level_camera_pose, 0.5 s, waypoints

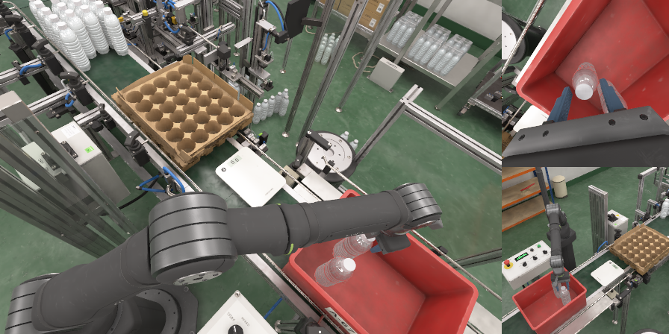R 371 640 192, 14 99 3, 23 0 -97, 54. Camera 846, 8 85 51, 100 -9 0
R593660298514599503523500403054

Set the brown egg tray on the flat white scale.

R591649300513599503523500403054
